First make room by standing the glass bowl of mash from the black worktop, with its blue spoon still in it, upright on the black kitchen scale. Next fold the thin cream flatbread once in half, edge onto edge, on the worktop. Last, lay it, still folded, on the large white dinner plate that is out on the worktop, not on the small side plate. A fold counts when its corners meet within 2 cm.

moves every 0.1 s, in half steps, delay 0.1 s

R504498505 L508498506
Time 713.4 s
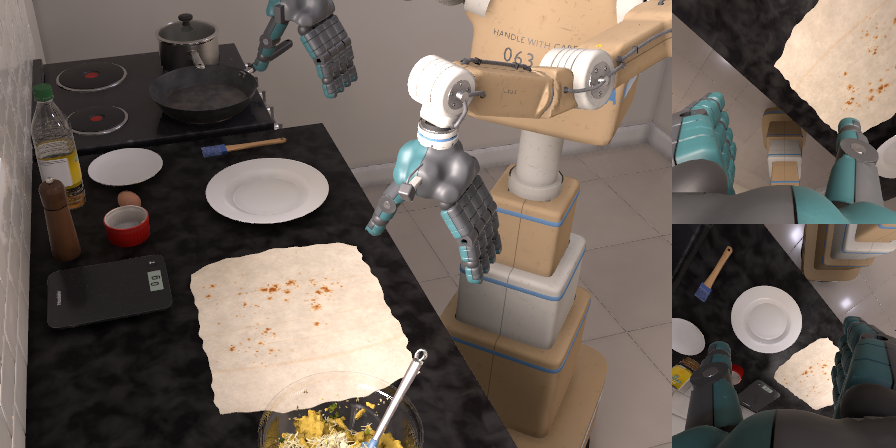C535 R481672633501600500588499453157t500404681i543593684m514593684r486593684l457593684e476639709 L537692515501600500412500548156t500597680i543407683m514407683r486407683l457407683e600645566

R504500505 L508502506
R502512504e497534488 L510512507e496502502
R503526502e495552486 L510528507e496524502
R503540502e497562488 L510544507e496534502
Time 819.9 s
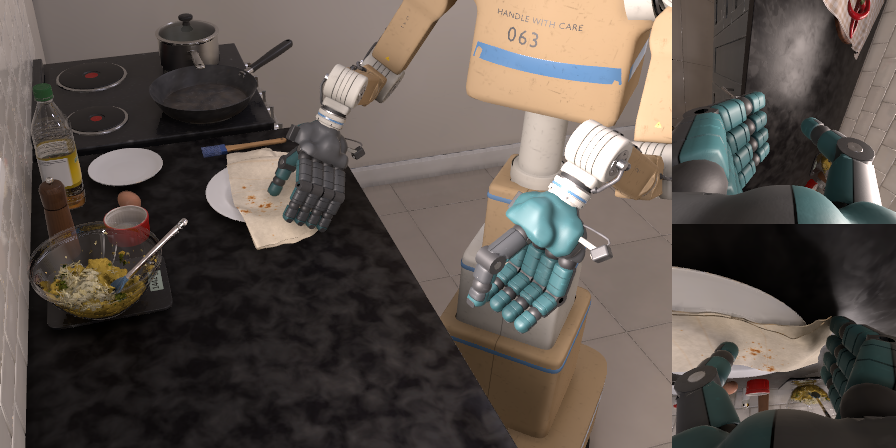C535 R475738613458585468548491413132t500417680i543574684m514574684r486574684l457574684e525709709 L561702491447579468433438459050t500540681i543464684m514464684r486464684l457464684e642691567

Rt500523503i500493501m500493501r500493501l500493501
Rt500524502i500492501m500492501r500492501l500492501
R503498500t500517502
Rt500508500i500496500m500496500r500496500l500496500
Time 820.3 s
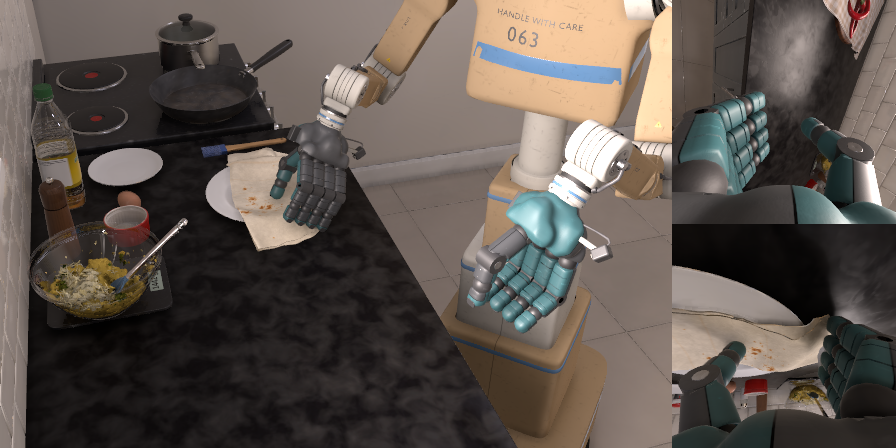C535 R476738612458585468549491413112t500431682i543569684m514569684r486569684l457569684e526710708 L561702491447579468433438459050t500540681i543464684m514464684r486464684l457464684e642690567

Rt500502499i500497499m500497499r500497499l500497499
Rt500498498
Ri500498500m500498500r500498500l500498500
Ri500497500m500497500r500497500l500497500
hold
R502500504503500502500
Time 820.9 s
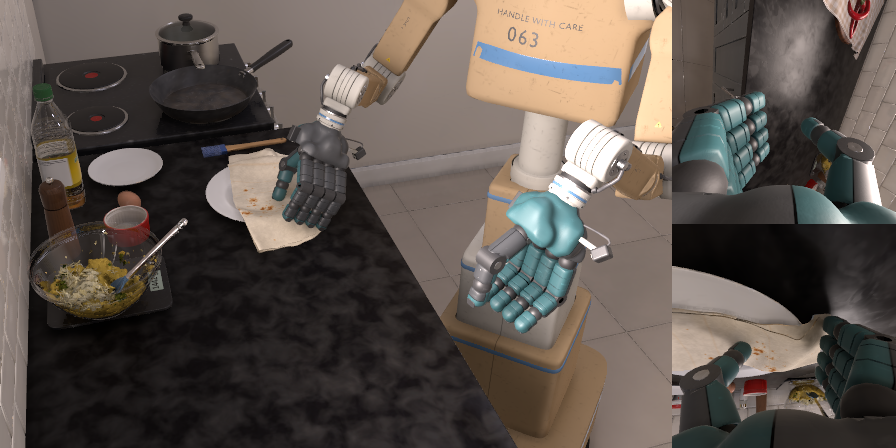C535 R476738612458585467549490413102t500437681i543564684m514564684r486564684l457564684e526710708 L561702490447579468433438459050t500540681i543464684m514464684r486464684l457464684e642690567

R502502504504500505500t500499500i500498500m500498500r500498500l500498500
R502502504504500505500t500497500i500501500m500501500r500501500l500501500
R502504504505500504500t500491500i500507500m500506500r500506500l500506500
Rt500488500i500513500m500510500r500510500l500510500
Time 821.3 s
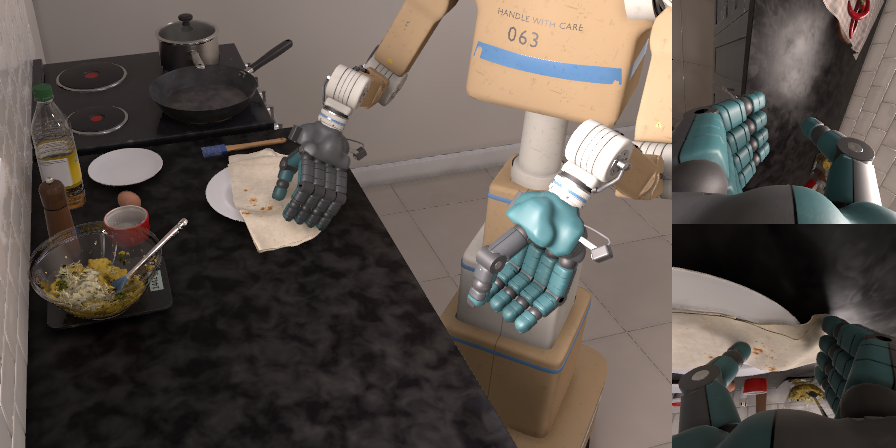C535 R476738612457584467549491413102t500436681i543563684m514563684r486563684l457563684e527711707 L561702491447579468433438459050t500540681i543464684m514464684r486464684l457464684e642690567

Ri500514500
Ri500512499
Ri500509499
hold
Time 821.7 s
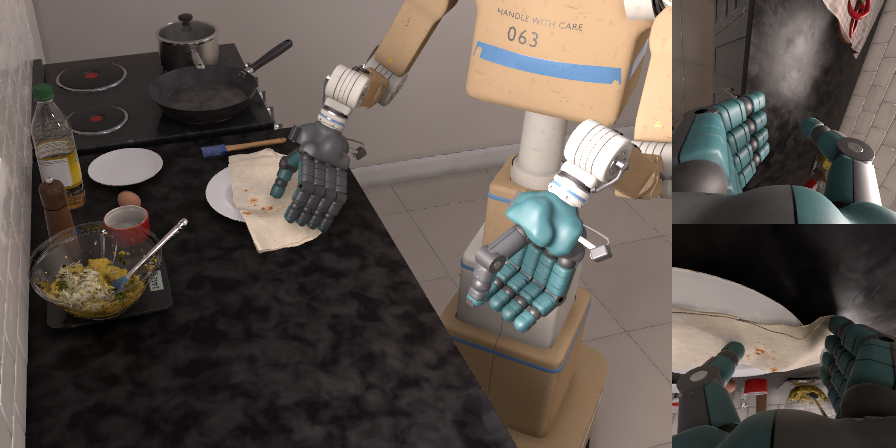C535 R476738612457585468549492413121t500426681i543573684m514573684r486573684l457573684e527711707 L560702491447579468433438459050t500540681i543464684m514464684r486464684l457464684e642690567

Ri500507499
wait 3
Ri500506499
hold
R502498501
R500490500
R500482500
R502472501i500503500
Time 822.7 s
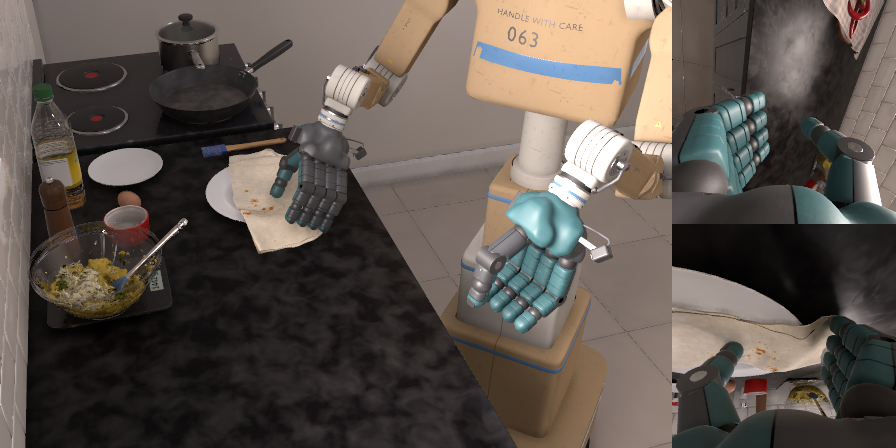C535 R476738612457585469549493413124t500425681i543574683m514574683r486574683l457574683e527711706 L561702490447579468433438459050t500540681i543464684m514464684r486464684l457464684e642690567

R502474504501502498500i500500499
R499480502505502494500i500499500
R497486500507502490500
R497490498508502489500
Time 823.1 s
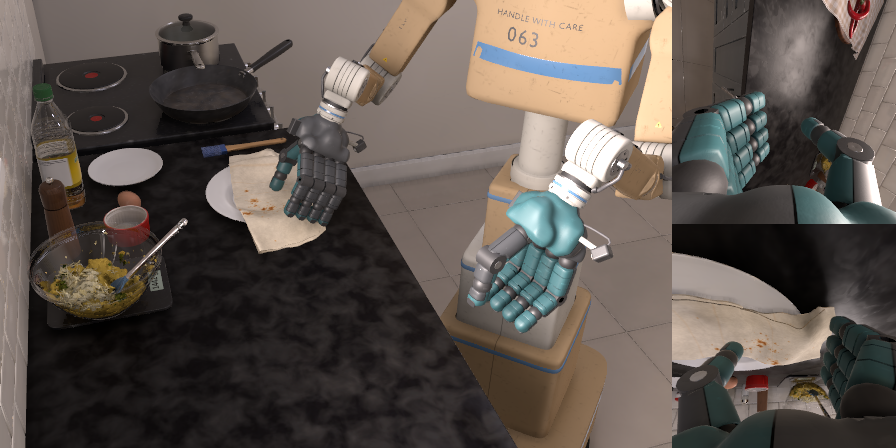C535 R476733612459586471548493413124t500424681i543574683m514574683r486574683l457574683e520708704 L561702491447579468433438459050t500540681i543464684m514464684r486464684l457464684e642691567

R498494499507502487500
R497494500507502487500
R499492502507502490500
R499492502506502492500
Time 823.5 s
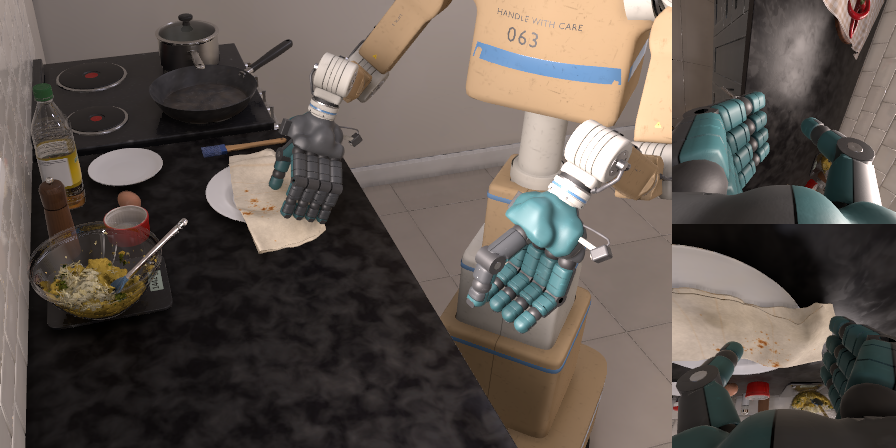C535 R475733612466591476546494411124t500424681i543574684m514574684r486574684l457574684e514705702 L560702490447579468433438459050t500540681i543464684m514464684r486464684l457464684e642691567

hold
R502496501501500498500
hold
hold
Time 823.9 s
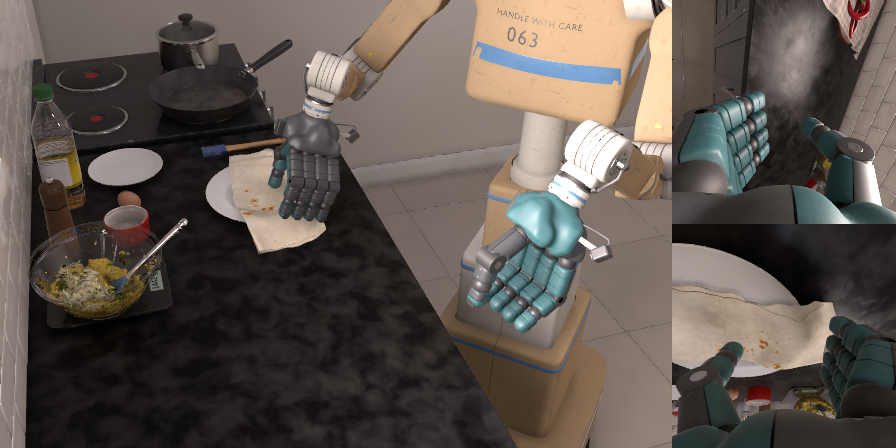C535 R474732612469593479545494411124t500424681i543574684m514574684r486574684l457574684e511703700 L561702491447579468433438459050t500540681i543464684m514464684r486464684l457464684e642691567

R498498506500500500500
R496502509501500498500
R492506514
R494510515501502498500
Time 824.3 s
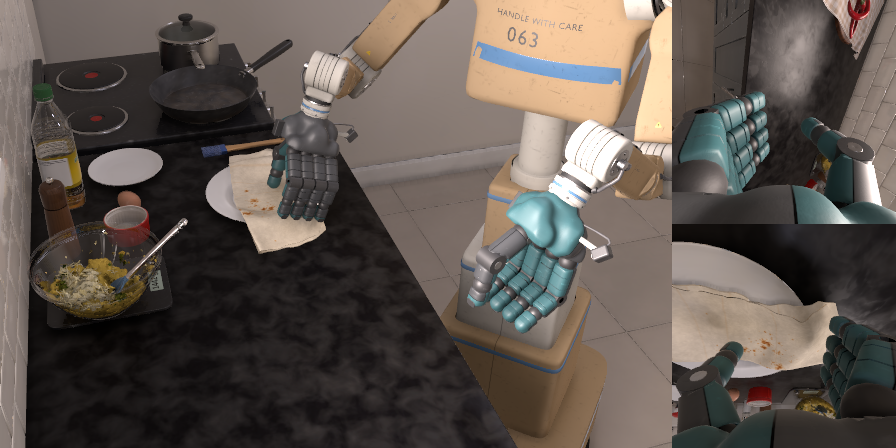C535 R473733613470593479545495411124t500424681i543574684m514574684r486574684l457574684e510702702 L561702491447579468433438459050t500540681i543464684m514464684r486464684l457464684e642691567

R497514510
R499514504
R502514501
R503514502498500499500
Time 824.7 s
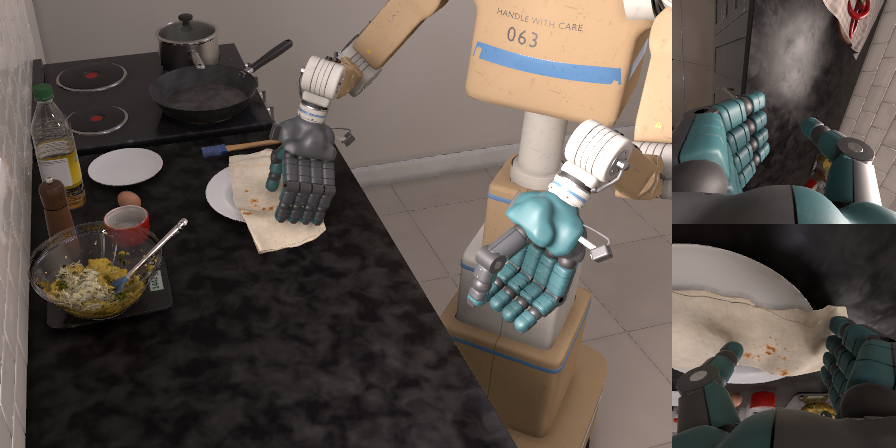C535 R472737615470593480544495411124t500424681i543574684m514574684r486574684l457574684e511702703 L561702491447579468433438459050t500540681i543464684m514464684r486464684l457464684e642691567

R503512502
R503508502
R503506502
Rt500499500
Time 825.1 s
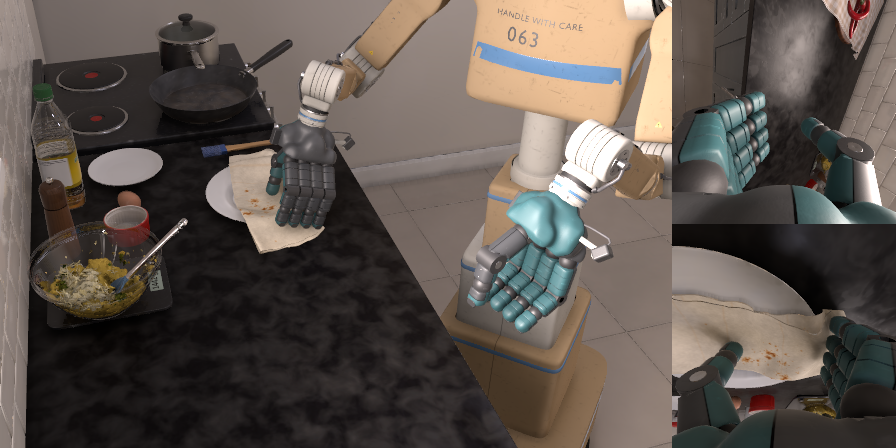C535 R472739615470593479545494411124t500424680i543574684m514574684r486574684l457574684e512703704 L561702491447579468433438459050t500540681i543464684m514464684r486464684l457464684e642691567

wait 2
Ri500503501m500503501r500503501l500503501
hold
Ri500503501m500503501r500503501l500503501
Ri500505500m500505500r500505500l500505500
Ri500505500m500505500r500505500l500505500
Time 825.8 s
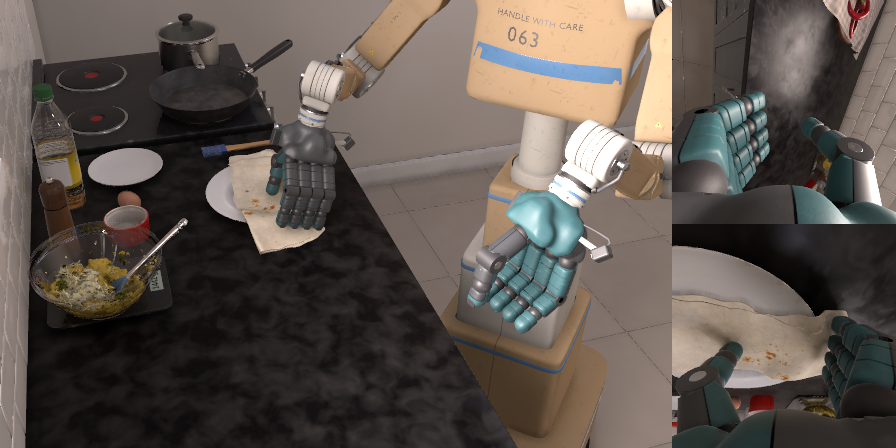C535 R472739615470593480545495411128t500424680i543577684m514577684r486577684l457577684e512703703 L561702491447579468433438459050t500540681i543464684m514464684r486464684l457464684e642690567

Ri500505500m500505500r500505500l500505500
Ri500505500m500505500r500505500l500505500
Ri500505499m500505499r500505499l500505499
Ri500505499m500505499r500505499l500505499
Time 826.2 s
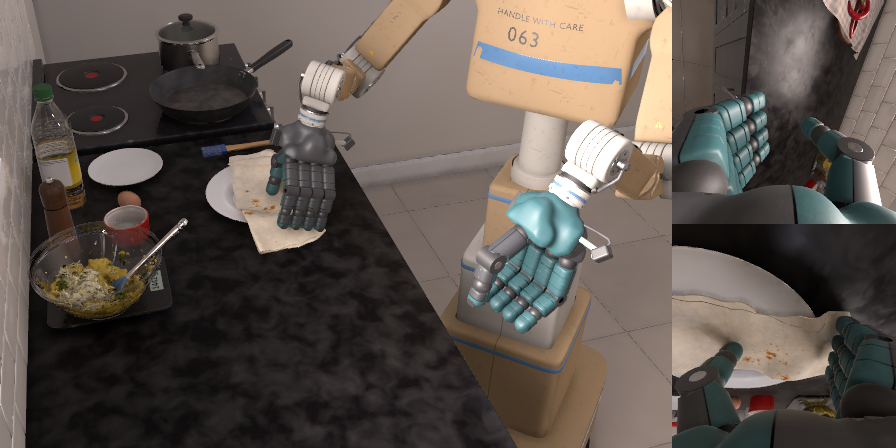C535 R472739615470593480545495411134t500424680i543583684m514583684r486583684l457583684e512703703 L561702491447579468433438459050t500540681i543464684m514464684r486464684l457464684e642690567

hold
Ri500502500m500502500r500502500l500502500
hold
hold
R502504501498500499500
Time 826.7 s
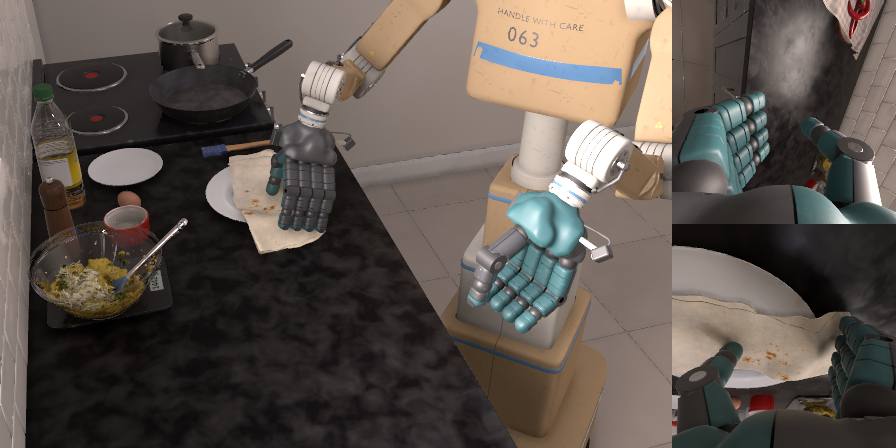C535 R472739615470593480545495411138t500424680i543587684m514587684r486587684l457587684e513703703 L561702491447579468433438459050t500540681i543464684m514464684r486464684l457464684e642690567

R503506502500500500500
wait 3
Ri500501501m500501501r500501501l500501501
hold
Ri500502500m500502500r500502500l500502500
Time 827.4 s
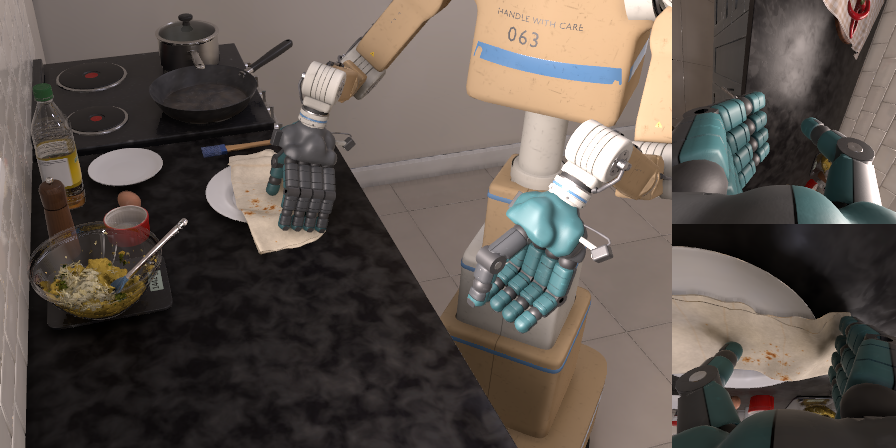C535 R473739614470593480545496411139t500423680i543588684m514588684r486588684l457588684e513704702 L561702491447579468433438459050t500540681i543464684m514464684r486464684l457464684e642690567

Ri500504499m500504499r500504499l500504499
Ri500505499m500505499r500505499l500505499
hold
Ri500504499m500504499r500504499l500504499
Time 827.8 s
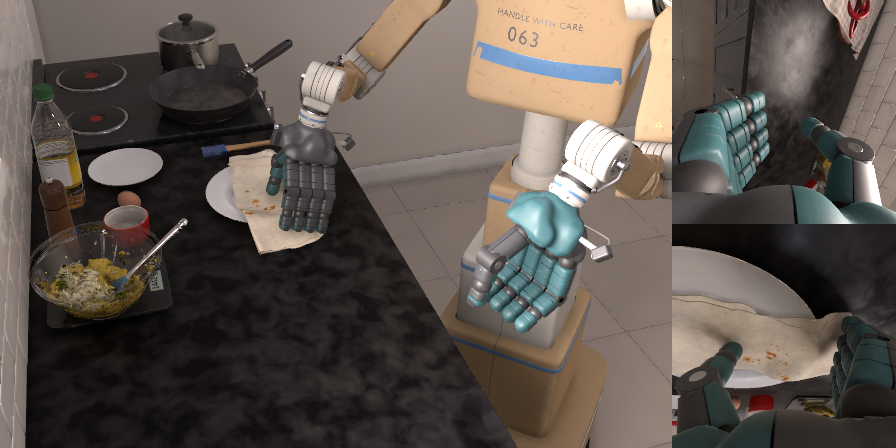C535 R473739614470593480545496411143t500423680i543592683m514592683r486592683l457592683e513704702 L561702491447579468433438459050t500540681i543464684m514464684r486464684l457464684e642690567

hold
hold
R500496503
R500488503
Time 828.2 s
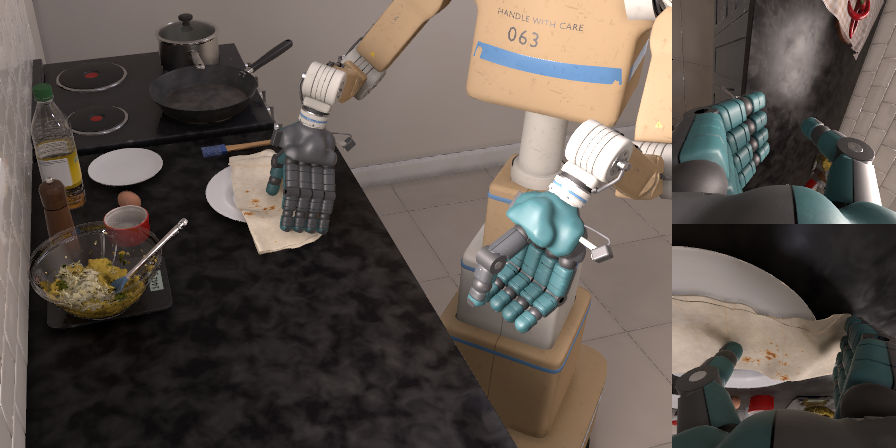C535 R473739614470593481545496411146t500423680i543595683m514595683r486595683l457595683e513704702 L561702490447579468433438459050t500540681i543464684m514464684r486464684l457464684e642690567

R500472500496500499500
R501458498495500496500
R497448490491502491500
R492442484486502485500
